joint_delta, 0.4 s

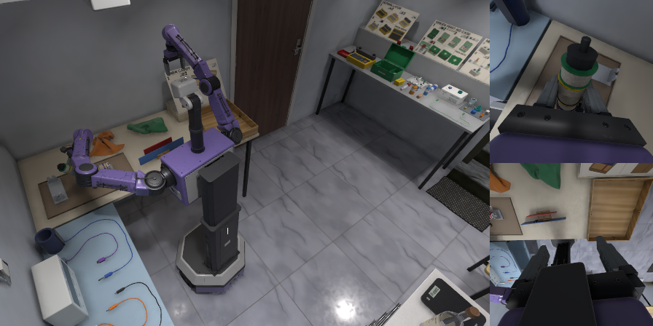R joints 147 4 14 30 61 -162 77, 535 -242 525, 0 0 -100, 0 -100 0, 94. L joints 108 50 64 78 -66 -125 -18, 573 471 169, -5 63 -78, 100 8 0, 47. Torso joints 730. Base. Camera -757 579 1372, 44 -51 -73, -71 -70 6

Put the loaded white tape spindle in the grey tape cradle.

R502501500503496504497500 L442432538176663561495477 B500500500
